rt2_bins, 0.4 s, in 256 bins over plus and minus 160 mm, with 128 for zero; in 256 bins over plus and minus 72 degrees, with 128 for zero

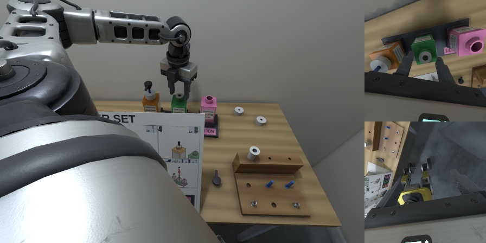R 276 -170 404, 0 0 -100, 0 -100 0, 110. L 374 437 153, 2 0 -100, 35 -94 0, 50. Base. Head 52 49. Camera 89 61 536, 41 52 -75, 78 -62 0

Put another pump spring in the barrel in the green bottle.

0 128 128 128 128 128 128 0 134 106 150 128 128 128 139 128 128 128 128 128
